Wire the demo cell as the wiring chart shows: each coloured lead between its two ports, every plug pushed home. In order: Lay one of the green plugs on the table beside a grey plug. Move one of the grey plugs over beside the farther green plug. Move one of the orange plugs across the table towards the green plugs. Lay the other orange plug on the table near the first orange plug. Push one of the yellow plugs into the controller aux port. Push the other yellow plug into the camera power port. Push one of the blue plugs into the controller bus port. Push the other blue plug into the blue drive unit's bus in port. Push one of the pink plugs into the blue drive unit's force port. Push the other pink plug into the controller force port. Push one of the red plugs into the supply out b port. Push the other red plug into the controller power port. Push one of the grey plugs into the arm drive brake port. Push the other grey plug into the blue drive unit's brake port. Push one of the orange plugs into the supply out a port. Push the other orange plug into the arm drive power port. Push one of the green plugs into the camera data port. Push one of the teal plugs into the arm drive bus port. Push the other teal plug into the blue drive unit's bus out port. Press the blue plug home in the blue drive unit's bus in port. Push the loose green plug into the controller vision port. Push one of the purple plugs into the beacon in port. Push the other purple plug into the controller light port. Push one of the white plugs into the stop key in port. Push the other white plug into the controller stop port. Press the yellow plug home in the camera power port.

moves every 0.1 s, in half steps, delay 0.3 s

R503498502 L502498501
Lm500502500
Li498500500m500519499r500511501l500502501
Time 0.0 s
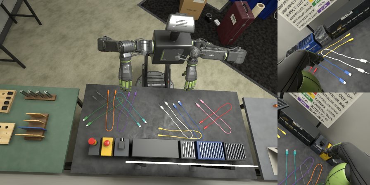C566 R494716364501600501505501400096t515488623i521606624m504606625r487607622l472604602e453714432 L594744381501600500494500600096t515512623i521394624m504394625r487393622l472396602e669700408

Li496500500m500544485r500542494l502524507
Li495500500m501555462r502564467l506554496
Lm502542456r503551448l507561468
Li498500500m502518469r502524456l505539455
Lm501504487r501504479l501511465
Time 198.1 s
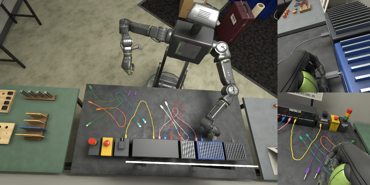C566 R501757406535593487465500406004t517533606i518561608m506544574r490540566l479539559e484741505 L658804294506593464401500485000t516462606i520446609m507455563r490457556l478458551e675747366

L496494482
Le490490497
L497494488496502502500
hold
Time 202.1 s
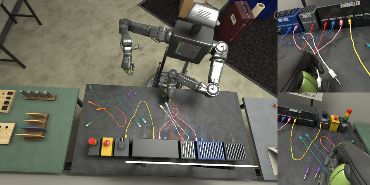C566 R501757406535593487465500406004t517533606i518561608m506544574r490540566l479539559e484740506 L567794367466593484458500591005t517468606i518439608m506457574r490460566l479461560e641745366

B526464485
B530458482
B533453480
B536449478
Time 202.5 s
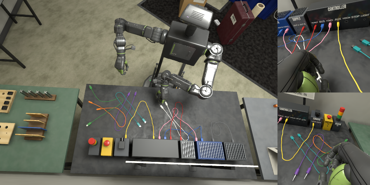C566 R486757405534593486462500408004t517533606i518561608m506544574r490540566l479539559e475740505 L551794364465593485461500592005t517468606i518439608m506457574r490460566l479461560e627745362

B538446478
B540444477
B540443477
B540443476
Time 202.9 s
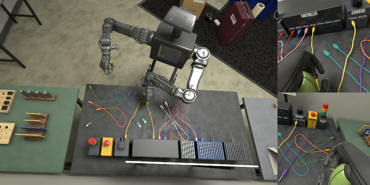C566 R458757405534593484456500410004t517533606i518561608m506544574r490540566l479539559e454740506 L520794360465593487467500594005t517468606i518439608m506457574r490460566l479461560e598745354

B538446477
B536449479
B533453480
B529458482
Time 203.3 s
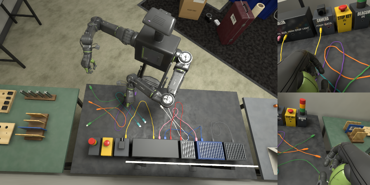C566 R429757406533593482451500413004t517533606i518561608m506544574r490540566l479539559e428740508 L488794357464593490472500596005t517468606i518439608m506457574r490460566l479461560e561745346

B526463485
B522470488
B517477490
B511485493
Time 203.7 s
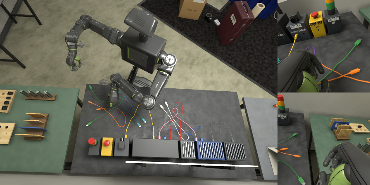C566 R399757410531593480445500417004t517533606i518561608m506544574r490540566l479539559e407740511 L455794358464593492479500598005t517468606i518439608m506457574r490460566l479461560e530745341

B505493497
hold
hold
hold
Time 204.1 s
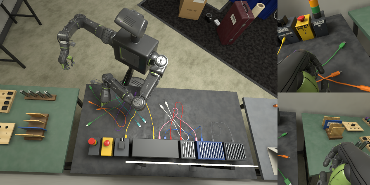C566 R387757412531593479443500418004t517533606i518561608m506544574r490540566l479539559e396740513 L441794358464593493481500598005t517468606i518439608m506457574r490460566l479461560e514745339

hold
hold
hold
hold
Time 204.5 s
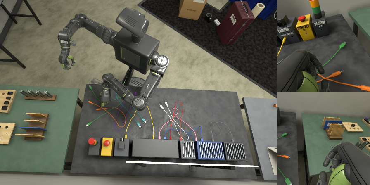C566 R388757412531593479443500418004t517533606i518561608m506544574r490540566l479539559e396740513 L442794358463593493481500598005t517468606i518439608m506457574r490460566l479461560e513745339

hold
hold
L493518489t500502500i500498500
L483538476i500497500
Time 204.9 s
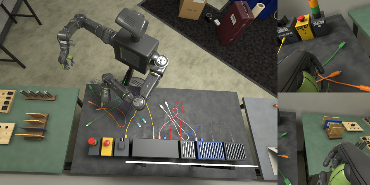C566 R387757412531593479443500418004t517533606i518561608m506544574r490540566l479539559e396740513 L441794358463593493481500598005t517468606i518439608m506457574r490460566l479461560e513745340

L478548470500502500500
L479552468
L482554471e499520507
L484552478e495518509
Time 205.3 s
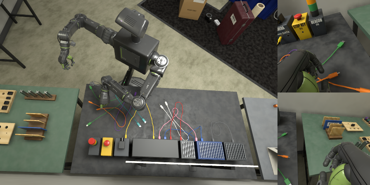C566 R387757412531593479443500418004t517533606i518561608m506544574r490540566l479539559e396740513 L439799355464593493482500598008t517469606i518437608m506456574r490460566l479461560e513747340

L491544485e497516508
L498534493
L501518498
hold
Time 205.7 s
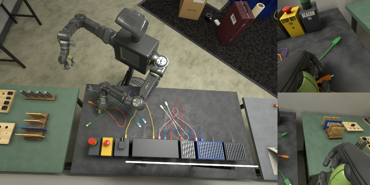C566 R387757412531593479443500418004t517533606i518561608m506544574r490540566l479539559e396740513 L435811349464593494482500598008t517469606i518436608m506456574r490460566l479461560e513751342

hold
Lt500495500i500505500
hold
Li500505500
Li501505500
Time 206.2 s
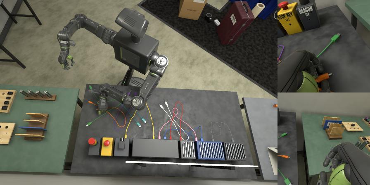C566 R387757412531593479443500418004t517533606i518561608m506544574r490540566l479539559e396740513 L434815349464593493482500598008t517470606i518436608m506456574r490460566l479461560e513754343

Lt500502500i500501500
Lt501499498i501504497m500500499r500500499l500500499
Lt501494496i502508495m500500497r500500497l500500497
Lt501491496i502510495l501500497
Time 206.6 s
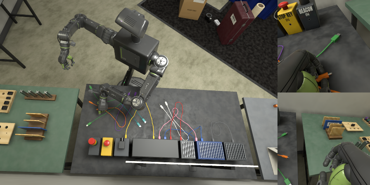C566 R387757412531593479443500418004t517533606i518561608m506544574r490540566l479539559e396740513 L434815349463593493482500598002t517465607i518441609m506457574r490460566l479461560e513754343

L502498501m500500497r500500497
L497496500m500500497r500500497l501499497
L491494498t501491496i501509496m500500497
L484494498m500500497r500500497
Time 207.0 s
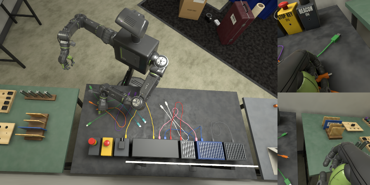C566 R387757412531593479443500418004t517533606i518561608m506544574r490540566l479539559e396740513 L434815348464593493482500598001t518465605i519443607m506456572r490460563l479461557e513754343

L477496497m500500497r500500497l500500498
L477500497
L484502498m500500497r500499497l500499498
L494500498
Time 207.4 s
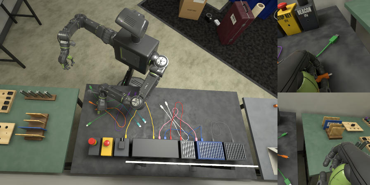C566 R387757412531593479443500418004t517533606i518561608m506544574r490540566l479539559e396740513 L432815348464593493482500598000t518465606i519444608m506456568r490460560l479460554e511754343

L500498500
Lm500499498r499499499l500499499
hold
Lt500493497i501507497m500499499
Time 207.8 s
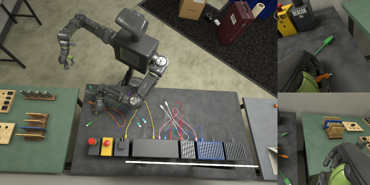C566 R387757412531593479443500418004t517533606i518561608m506544574r490540566l479539559e396740513 L428815348464593493482500598000t518465606i519444608m506456565r490459557l479460552e508754345

Lt500498499i500502499m500500501r501500500
Lt500501500i500499500m500501501l500501501
Lt501504501i500497499m500501501
Lt501505501i500496499
Lt500505501
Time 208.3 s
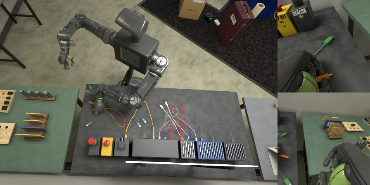C566 R387757412531593479443500418004t517533606i518561608m506544574r490540566l479539559e396740513 L428815348464593493482500598001t517466606i518443608m506455563r490458556l478458551e508754345

Lt500501499i500496500m500500503r499501502l501500502
Li499497500m500500506r500503503
L504498501m500500506r500501506l500500502
L516496502m500500506l500501502
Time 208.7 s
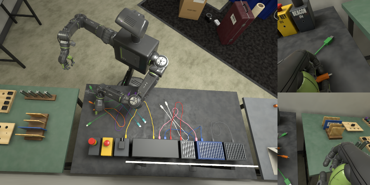C566 R387757412531593479443500418004t517533606i518561608m506544574r490540566l479539559e396740513 L428815348464593493482500598008t518470607i518439607m506456564r491458556l478459552e508754345

L529496505m500500504r500500503
L529498505r499500502l500500502
L520502503m500500502r499500502l500500502
L512502501r500500502
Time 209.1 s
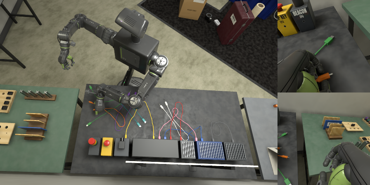C566 R387757412531593479443500418004t517533606i518561608m506544574r490540566l479539559e396740513 L429815348463593493482500598009t518470606i518436607m506457570r491460562l478460554e509754345

Lr500500502l500500502
hold
Lt499500501
Lt499495501i500504501l501501502
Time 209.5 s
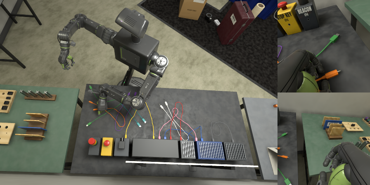C566 R387757412531593479443500418004t517533606i518561608m506544574r490540566l479539559e396740513 L433815348463593493482500598008t518470606i518436607m506457574r490460564l478460557e512755343

hold
Li501505500
Li501506500
hold
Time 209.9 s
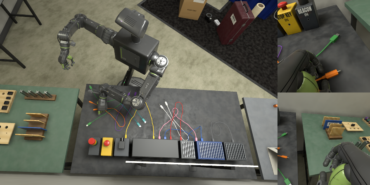C566 R387757412531593479443500418004t517533606i518561608m506544574r490540566l479539559e396740513 L433815348463593493482500598006t518468607i518438608m506457574r490460566l479461559e512755343

Lt500498500i500505500
Li501505499
Lt500502499i500501499
Lt500497498i501505498m500500499l500500499
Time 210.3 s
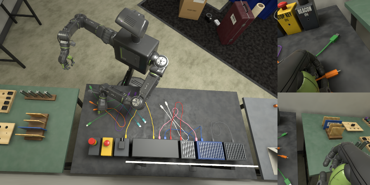C566 R387757412531593479443500418004t517533606i518561608m506544574r490540566l479539559e396740513 L433815349463593493482500598000t518465607i519444608m506457574r490460566l479461560e512755343

Lt500493496i501507496m500500497r500500497l500500497
L502496501t500495498i501506498l501500497
L502488501i500504498m500500497r500500497e497488498
L503478500i501504498m500500497r500500497l501499497
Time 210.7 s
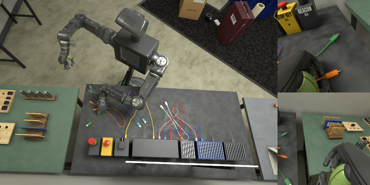C566 R387757412531593479443500418004t517533606i518561608m506544574r490540566l479539559e396740513 L433815348464593493482500598000t518466606i519446608m506457574r490460566l479461560e512755343

L506458499m500500497
L512440497m500500497r500500497
L531426489502496501500m500500497r500499497l500500498e522462474
L557422479500492500500e537458468
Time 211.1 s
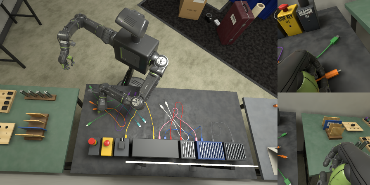C566 R387757412531593479443500418004t517533606i518561608m506544574r490540566l479539559e396740513 L433812348464593493482500598000t518465606i519447608m507457569r490460562l479460555e512753343

L580434469500488500500t501495498i501505497m500500497r500499498l500499498e562466462
L598456462500488500500t501494498m500499498r500499498e579476463
L607476457500488500500t501493497i501506497m500499498e591484467
L611488455500486500500t501492496i501507496r499499499l500499499e598492475
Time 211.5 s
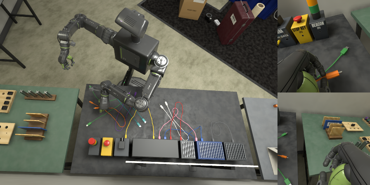C566 R387757412531593479443500418004t517533606i518561608m506544574r490540566l479539559e396740513 L442797345463593492479500598000t517464606i520448608m507457566r490460558l479460553e517746337

L610494456500486500500t501491496i501508495m500499499r499499499e599494483
L610498456500486500500t501492497i500507496e604492490
L610500456500484500500t501495498i499505498r500499499l500500499e606490497
L610500456500484500500t501496498i499504498r500499499e608488505
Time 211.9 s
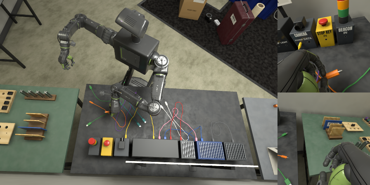C566 R387757412531593479443500418004t517533606i518561608m506544574r490540566l479539559e396740513 L465792336464593488469500595000t518463606i521448608m507456564r490459557l479459552e537742330

L612498458501484498500r500499500e609484514
L610498459500482497500t501495498i500505497e605488521
L613498462498480499500i500505497m500500501r500500501l501500501e606484529
L614500464500480500500
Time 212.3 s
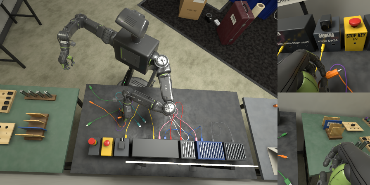C566 R387757412531593479443500418004t517533606i518561608m506544574r490540566l479539559e396740513 L488792326465592485458499591000t517463606i520448608m507455563r490458556l478458551e561740329

L615498470500480500500
L615498476500478500500
L617498480500476500500
L616498484498474499500
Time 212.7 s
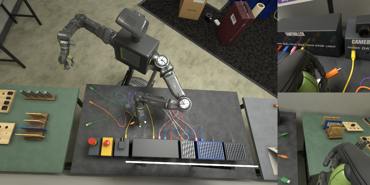C566 R387757412531593479443500418004t517533606i518561608m506544574r490540566l479539559e396740513 L512792318468593480446500584000t517463607i519448608m507455564r490457557l479458551e584736336

L617498487498474499500
L616500491500472500500
L615500496500470500500
L616498497500466500500
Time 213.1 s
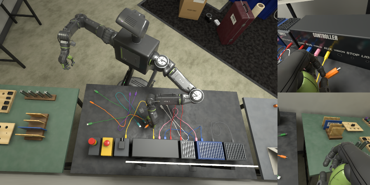C566 R387757412531593479443500418004t517533606i518561608m506544574r490540566l479539559e396740513 L538792314473593474431500573000t518463607i519448608m507455564r490457557l479458552e605733349

L616498497500464500500
L614498497501462498500e535484563
L612500496501460498500e528488555
L611500495500456500500e520492546
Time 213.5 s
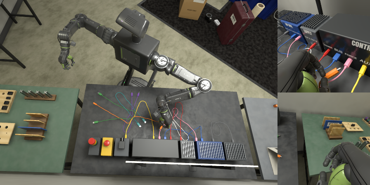C566 R388757412531593479443500418004t517533606i518561608m506544574r490540566l479539559e396740513 L563792313479592468416500555000t518463607i519448608m507455564r490457557l479458552e618728366

L606506491500452500500e514494531
L598514488501452498500
L580518481500458497500
L560524478498464499500m500500499
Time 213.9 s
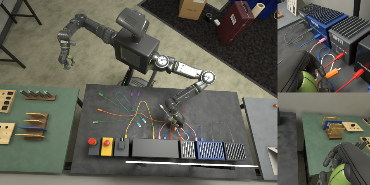C566 R388757412531593479443500418004t517533606i518561608m506544574r490540566l479539559e396740513 L585792312488593464405500530000t518463607i519448608m507455564r490457557l479458552e624724378

L536534473500476500500
L521538470
L509524479
Lt501494497i501506497r500499499
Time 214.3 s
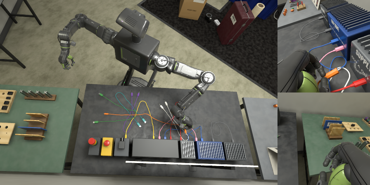C566 R388757412531593479443500418004t517533606i518561608m506544574r490540566l479539559e396741513 L603796309500592462400500499000t518463607i519448608m507455564r490457557l479458552e624725378

Lt501495497l500500499
Li501505497
hold
Ll500500501
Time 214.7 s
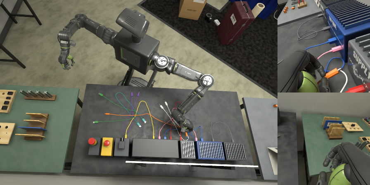C566 R388757412531593479443500418004t517533606i518561608m506544574r490540566l479539559e396741513 L607802304502593462400500494000t518463607i519448608m507455563r490457557l479458552e622726373

L496500499
L494500498
hold
hold
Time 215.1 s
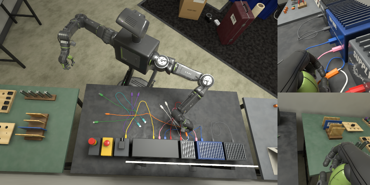C566 R388757412531593479443500418004t517533606i518561608m506544574r490540566l479539559e396741513 L606802304502593462400500495000t518463607i519448608m507455563r490457556l478458551e623726374

L501500493510502500500
L501502488523504500500
L502502484526504500500
L504502485526506500500
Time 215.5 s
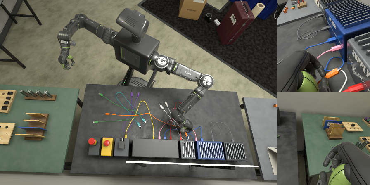C566 R388757412531593479443500418004t517533606i518561608m506544574r490540566l479539559e396741513 L606802304502593463400500495000t518463607i519448608m507455563r490457556l478458552e622726373

L504502485526506500500
L502500484524504498500
L499500484516502499500
L499500484
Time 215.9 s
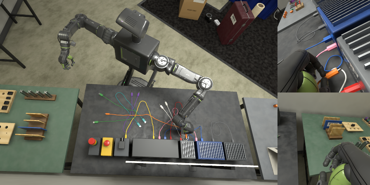C566 R388757412531593479443500418004t517533606i518561608m506544574r490540566l479539559e396741513 L607803302501598482400501499000t518463607i519448608m507455563r490457556l478458552e620727369

L501498483
L499498482
hold
Lt501493497i501506496
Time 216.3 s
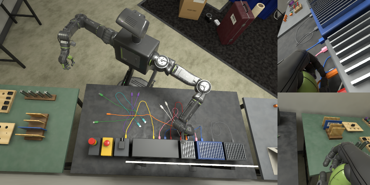C566 R388757412531593479443500418004t517533606i518561608m506544574r490540566l479539559e396741513 L607803298501600491400501500000t518463606i519448608m507455563r490457556l478458552e617729364

Lt502492496i502507495l500500499
Lt502491496i502508495
L498498493497498500500t502490495i501510494
L491496488492488501500i497509494
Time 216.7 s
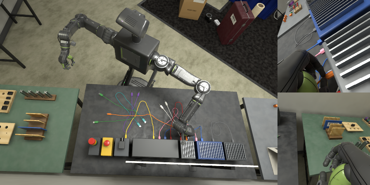C566 R388757412531593479443500418004t517533606i518561608m506544574r490540566l479539559e396741513 L607803297501600491400501500000t516463606i519448608m507455563r490457556l478458552e616729363

L488496486486476502500t501492496
L493496487479480501500
L497498485472488501500
L499498484469496501500
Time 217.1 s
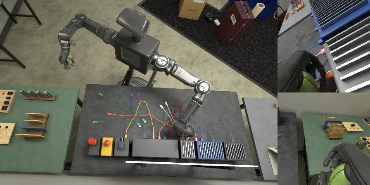C566 R388757412531593479443500418004t517533606i518561608m506544574r490540566l479539559e396741513 L607803297502599488400501493000t515462606i519448609m507455563r490457556l478458551e616729362

L498500486470500502500
L499500489482500501500i502508495
L497498490492500501500
hold
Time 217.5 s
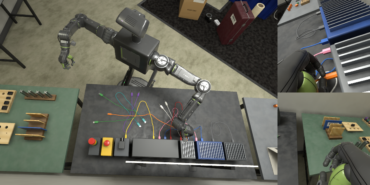C566 R388757413531593479443500418004t517533606i518561608m506544574r490540566l479539559e396741513 L607803295503595469401498486000t514463606i519448609m507455563r490457556l478458551e617729364

hold
L496498495t503493496i500508495
L499498502t503496497i500505496m500501502r500501502l501500501
L499498504t503501499i499497498m500500506r500501503l501502505
L499496507t503504501i499491500m500501509r500503508l501501506
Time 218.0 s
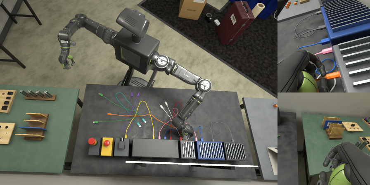C566 R388757412531593479443500418004t517533606i518561608m506544574r490540566l479539559e396741513 L607804295502594465401497486000t515463606i521448609m507455563r490457556l478458551e618728365

L498480516t502504501i499491500m500501509r500502507l501502507
L494462524t501504500i499493500
L477448530500510500500t500501500i499498500r500500502
L451444533500520500500r500500502l500500501
